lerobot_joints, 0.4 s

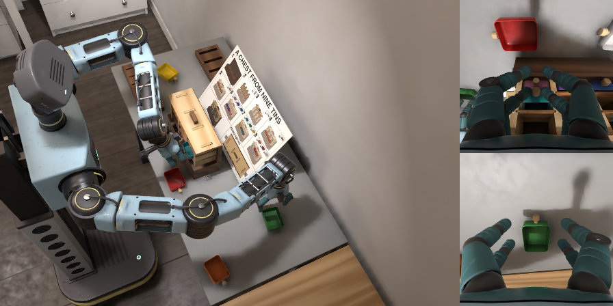R joints 87 32 -98 51 91 -82 26, 611 -304 69, -1 -6 -100, 99 -12 0, 71, tips 19 -44 131, 19 43 131, -19 43 131, -19 -43 131. L joints 96 9 -101 115 72 -85 18, 373 -42 116, 34 0 -94, -1 100 0, 13, tips 19 16 129, 19 -14 128, -19 -14 129, -19 14 128. Torso joints 651. Base. Camera 151 -723 1352, 27 43 -86, 91 -41 8
{"right_j1.pos": 86.5, "right_j2.pos": 32.1, "right_j3.pos": -98.3, "right_j4.pos": 50.9, "right_j5.pos": 90.6, "right_j6.pos": -81.7, "right_j7.pos": 26.4, "right_grip.pos": 63, "right_thumb_x.pos": 18.6, "right_thumb_y.pos": -43.7, "right_thumb_z.pos": 130.9, "right_index_x.pos": 18.6, "right_index_y.pos": 43.1, "right_index_z.pos": 131.3, "right_middle_x.pos": -18.6, "right_middle_y.pos": 43.1, "right_middle_z.pos": 131.1, "right_ring_x.pos": -18.6, "right_ring_y.pos": -43.4, "right_ring_z.pos": 131.3, "left_j1.pos": 96.1, "left_j2.pos": 9.4, "left_j3.pos": -100.7, "left_j4.pos": 115.1, "left_j5.pos": 71.8, "left_j6.pos": -84.6, "left_j7.pos": 18.3, "left_grip.pos": 12, "left_thumb_x.pos": 18.6, "left_thumb_y.pos": 15.6, "left_thumb_z.pos": 129.0, "left_index_x.pos": 18.6, "left_index_y.pos": -13.8, "left_index_z.pos": 128.5, "left_middle_x.pos": -18.6, "left_middle_y.pos": -14.4, "left_middle_z.pos": 128.5, "left_ring_x.pos": -18.6, "left_ring_y.pos": 13.9, "left_ring_z.pos": 128.4, "t1.pos": 651.2, "forward.pos": 0.0, "left.pos": 0.0, "turn_left.pos": 0.0}

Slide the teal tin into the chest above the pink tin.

{"right_j1.pos": 86.6, "right_j2.pos": 32.1, "right_j3.pos": -98.3, "right_j4.pos": 50.9, "right_j5.pos": 90.6, "right_j6.pos": -81.7, "right_j7.pos": 26.4, "right_grip.pos": 63, "right_thumb_x.pos": 18.6, "right_thumb_y.pos": -43.9, "right_thumb_z.pos": 130.9, "right_index_x.pos": 18.6, "right_index_y.pos": 43.2, "right_index_z.pos": 131.2, "right_middle_x.pos": -18.6, "right_middle_y.pos": 43.4, "right_middle_z.pos": 131.1, "right_ring_x.pos": -18.6, "right_ring_y.pos": -43.6, "right_ring_z.pos": 131.3, "left_j1.pos": 95.8, "left_j2.pos": 10.1, "left_j3.pos": -100.7, "left_j4.pos": 111.7, "left_j5.pos": 71.8, "left_j6.pos": -83.4, "left_j7.pos": 14.4, "left_grip.pos": 24, "left_thumb_x.pos": 18.7, "left_thumb_y.pos": 21.7, "left_thumb_z.pos": 131.1, "left_index_x.pos": 18.6, "left_index_y.pos": -21.8, "left_index_z.pos": 131.1, "left_middle_x.pos": -18.6, "left_middle_y.pos": -22.4, "left_middle_z.pos": 131.5, "left_ring_x.pos": -18.6, "left_ring_y.pos": 22.9, "left_ring_z.pos": 131.4, "t1.pos": 651.2, "forward.pos": 0.0, "left.pos": 0.0, "turn_left.pos": 0.0}
